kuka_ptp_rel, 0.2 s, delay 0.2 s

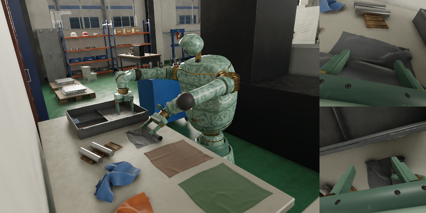R joints 106 32 -86 86 -128 118 105, 578 -168 126, 0 0 -100, -100 0 0, 80. L joints 99 5 -118 115 61 -125 -15, 519 -6 38, 90 1 -44, 0 -100 -1, 100. Torso joints 215. Base. Camera 1020 1025 570, -48 -82 -32, -85 52 -7

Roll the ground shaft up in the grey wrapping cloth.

R: PTP_REL {A1 0.02, A2 0.05, A3 0.02, A4 0.10, A5 0.00, A6 0.02, A7 0.04}
L: PTP_REL {A1 0.26, A2 0.05, A3 -0.37, A4 -1.68, A5 -1.58, A6 2.84, A7 -1.77}
L: GRIP(99.8)
